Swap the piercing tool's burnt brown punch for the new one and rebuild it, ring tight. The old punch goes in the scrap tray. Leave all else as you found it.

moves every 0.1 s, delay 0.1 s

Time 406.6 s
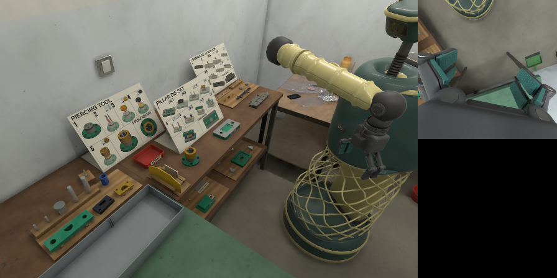C539 R621645399500600500523500403112e571587508

hold
R498500503500501500500
R494500508500504500500
R489500513500507500500
R485501518500509500500
R482501524500511500500
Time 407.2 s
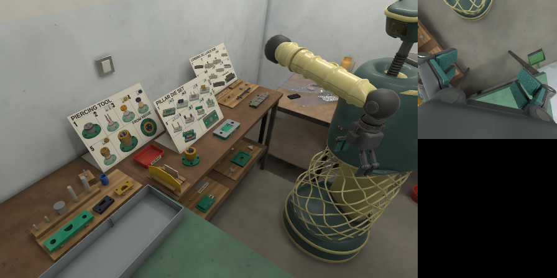C539 R617646404500600500514500401112e569587515

R478501529500514500500
R475501533500516500500
R473502536500517500500
R473502537501518500500
R473502538501519500500
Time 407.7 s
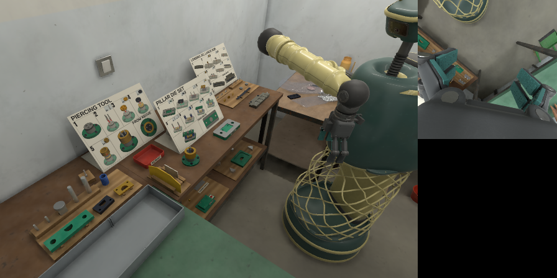C539 R604647422500600500484500401112e564585536

R474501538500519500500
R475501539500518500500
R476502539501518500500
R477502539501518500500
R478502538501519500500
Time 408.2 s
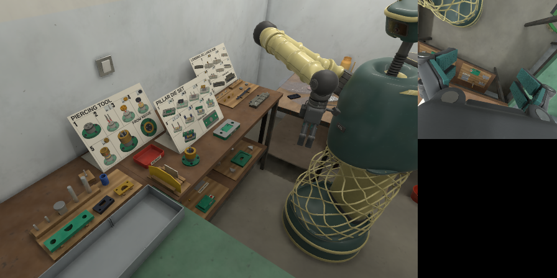C539 R592648441500600500454499411112e564584556

R479502539500519500500
R480502539500518500500
R481503539501518500500
R481503539501519500500e507504540
R482503538501518500500
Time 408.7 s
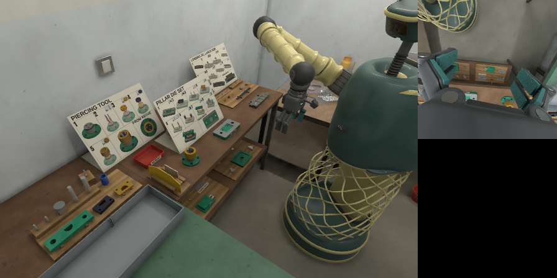C539 R579649465500600499424500435112e567584584

R483503539501518500500
R485503539500518500500
R486503540500519500500
R486503540501518500500
R487504539501518500500
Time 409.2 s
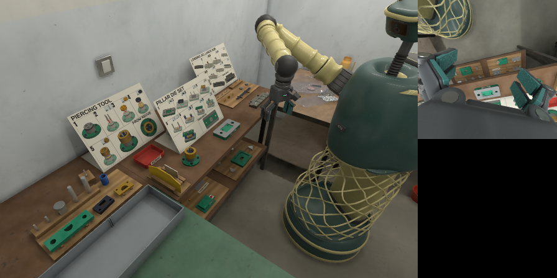C539 R571651487500600499406500465112e574587607

R488503538501518500500e515509536
R489503539501518500500e516511537
R489503540500519500500e518511537
R490504541500519500500e520511537
R492504541501518500500e521511535
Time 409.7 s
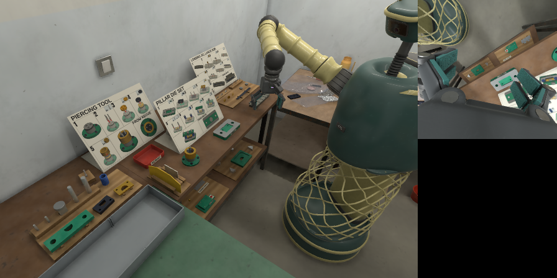C539 R565653508500600499400500499112e584593627

R493504541501518500500e521514533
R493504540501518500500
R494504540501519500500
R496504540501519500500
R497504540501518500500
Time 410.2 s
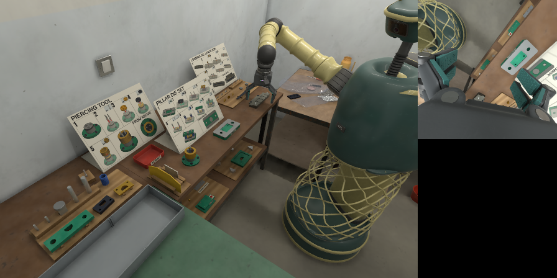C539 R562656528500600499405500531112e594599642

R497504540501518500500
R498504540501518500500
R499504540501518500500
R500504541501519500500
R501505541501519500500e527528526
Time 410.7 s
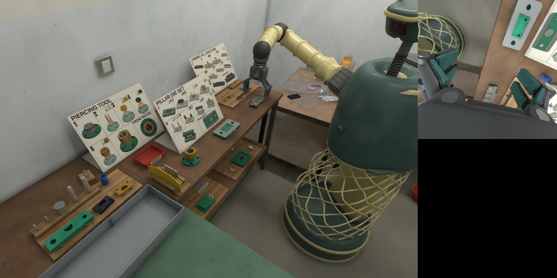C539 R560658550500600499421501561112e608610658

R502505541501518500500e527530524
R502505541501518500500
R503504540501518500500
R503504537501516500500
R504504532501514500500
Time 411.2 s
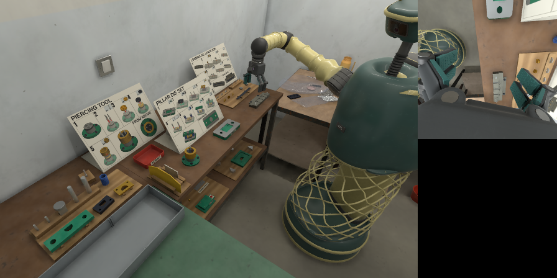C539 R562661575500600499449501586112e627629673

R504503527501512500500
R503502521501509500500
R503501515501507500500
R502501508501504500500
hold
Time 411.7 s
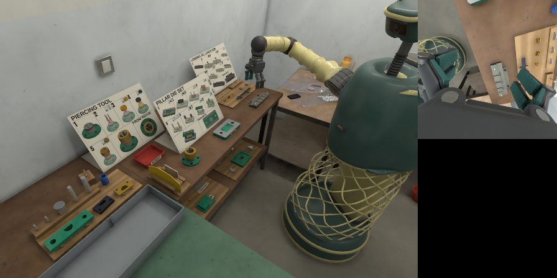C539 R564663585500600500463500593112e634637677

hold
R500499499500500500500
hold
hold
R500499499
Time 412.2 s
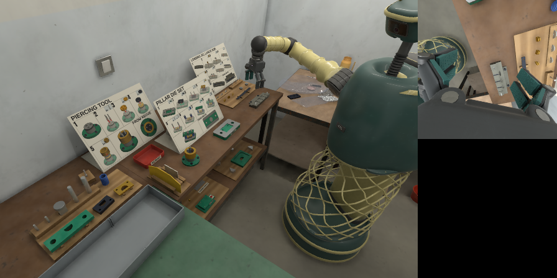C539 R563662585500600500463500593112e634637677

hold
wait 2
B501500503
B502500511
B505500523
R499500498 B507500534
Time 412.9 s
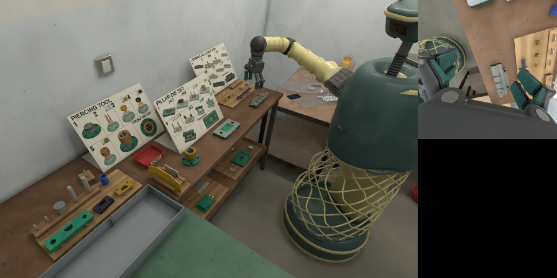C539 R561662582500600500461500592112e632637676

B509500544
B511501553
R500499498 B513501561
B515501568
B516501574
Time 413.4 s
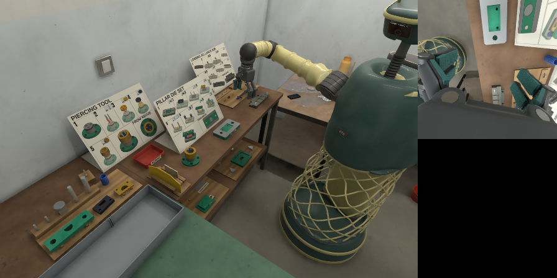C539 R543662550500600500444500583112e598637658

B517501577
B517501579
B517501579
R501499499 B517501577
B516501574
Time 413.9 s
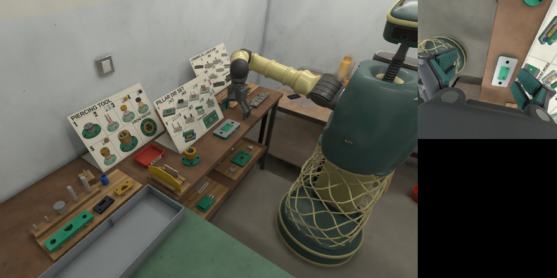C539 R529662498500600500423500563112e550636617

B515501570
B514501563
B512501555
R501500501 B510501545
B508500536
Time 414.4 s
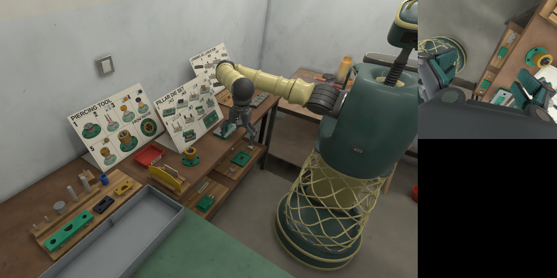C539 R529662450500600500409500542112e517636566

B506500525
R501499501 B503500514
R500499502 B503500504
B509500500
B519500499
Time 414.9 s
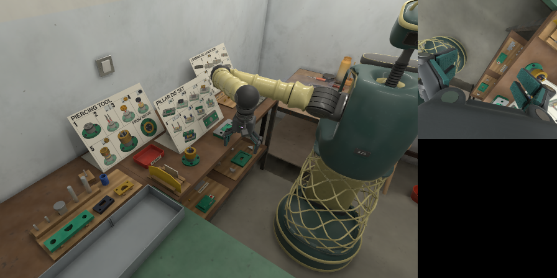C539 R530662441500600500407500538112e513637556

B529500499
B538500499
B546500499
B554500499
B560500500
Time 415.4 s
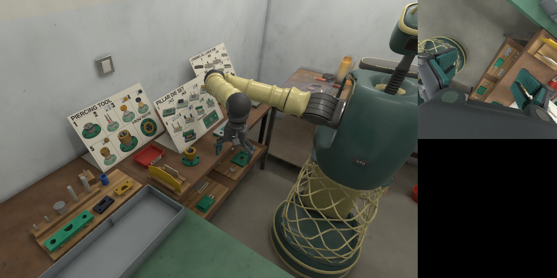C539 R518662422500600500407500538112e501637536

B564500500
B567500500
B569500500
B569500500
B567500500
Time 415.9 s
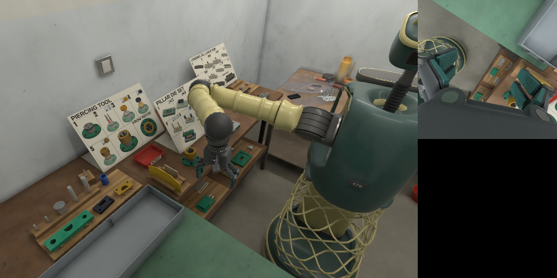C539 R502662394500600500407500538112e487637512

B563500500
B558500500
B552500500
B544500500
B535500500
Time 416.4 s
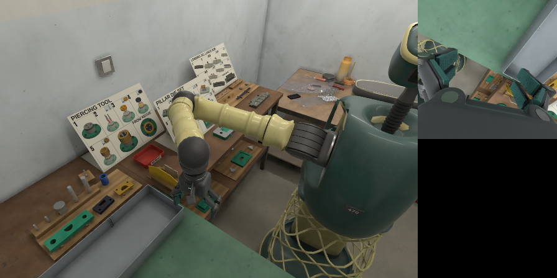C539 R485663365500600500407500538112e468637480

B525500500
B515500500
B506500499
B502500493
B503500483
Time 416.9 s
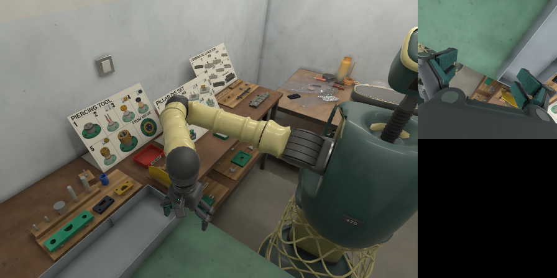C539 R481663359500600500408500538112e464637474

B506500471
R500500501 B508500460
B510500451
B512499442
R500499500500501500500 B514499434
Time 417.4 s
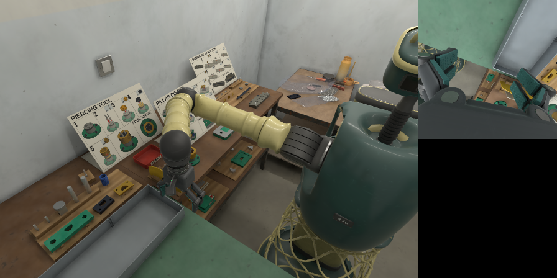C539 R473662382500600500415500553112e475637497

R500500501 B515499428
B516499424
B516499421
B517499420
R501499500 B517499421
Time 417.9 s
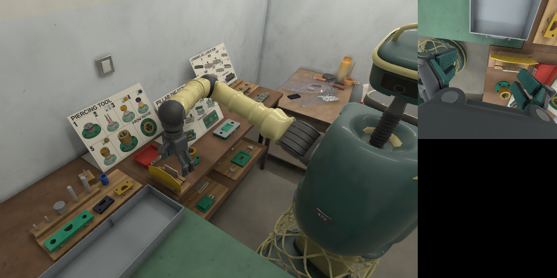C539 R467662419500600500432500573112e496638527

B516499424
B515499427
B514499433
B513499441
R500500498 B511499450
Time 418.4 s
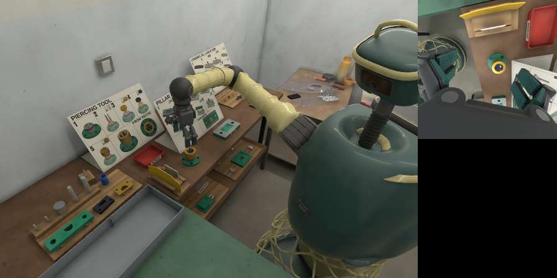C539 R472662459500600500454500589112e529638555

B509499458
B507500469
R500499498 B504500481
B502500491
R500499498
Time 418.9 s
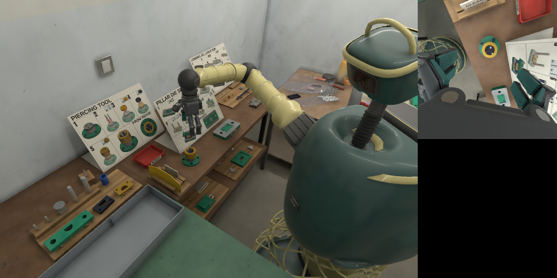C539 R477662475500600500465500594112e549637566

hold
hold
hold
R500500499500502500466
R500501499500504500500
R500503499500506500500
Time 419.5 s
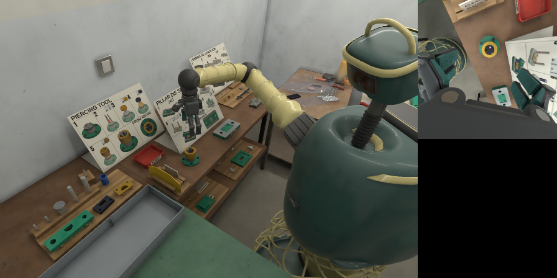C539 R477662475500600500467500594107e548637566

R500503499500509500500
R500504500500511500500
R500504500500512500500
R500505499500514500500
R499506499500516500500
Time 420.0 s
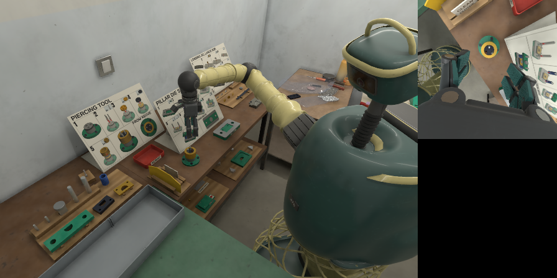C539 R476665475500600500488500599078e549638566

R500507500500518500500
R500507500500519500500
R500507499500519500500
R499508499500519500500
R499508499500519500500
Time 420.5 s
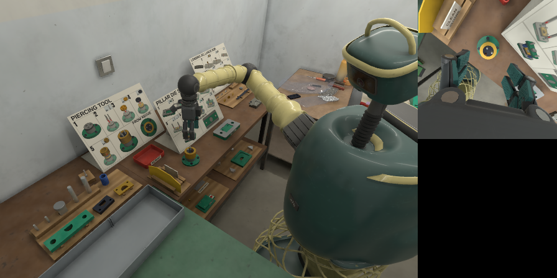C539 R476669475501600499520500598078e549639566

R499507499500519500500
R499507499501519500500
R500507499501519500500
R500508499500519500500
R500508499500519500500
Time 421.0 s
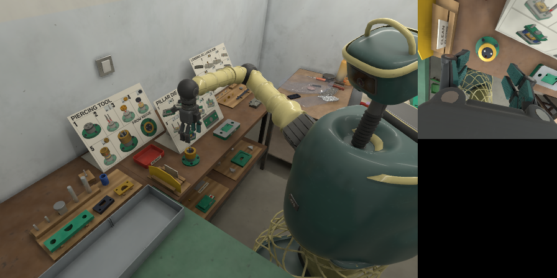C539 R475674475501600500556500583078e549640566

R499507499500519500500
R499507499500519501500
R500507499500519501500
R500507499500519500500
R499507499500519500500
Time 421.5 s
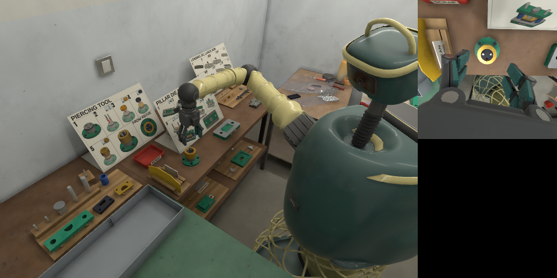C539 R475678474500600500582500557078e550641567

R499507499500518500500
R500507499500518500500
R500507499500519500500
R499507499500519500500
R499507499500519500500
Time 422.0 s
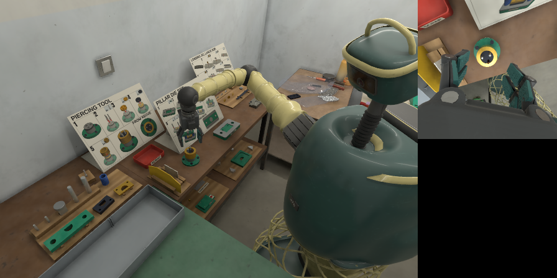C539 R474682474500600500597500525078e550641567

R500508499500519500500
R500508499500519500500
R500507499500518500500
R499506499500517500500
R499505499500515500500
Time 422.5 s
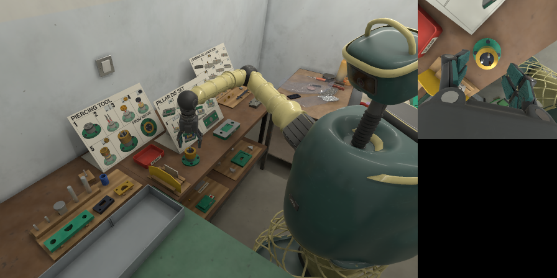C539 R474686474500600500600500490078e550642567

R499505499500513500500
R500504500500511500500
R500503500500509500500
R500503499500507500500
R500502499501505500500
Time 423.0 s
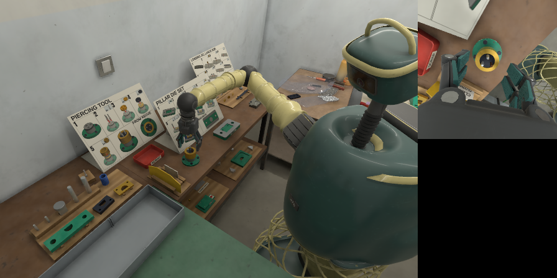C539 R474689474500600499596499471078e550642567

hold
R500500500500501500500
hold
hold
R501503499
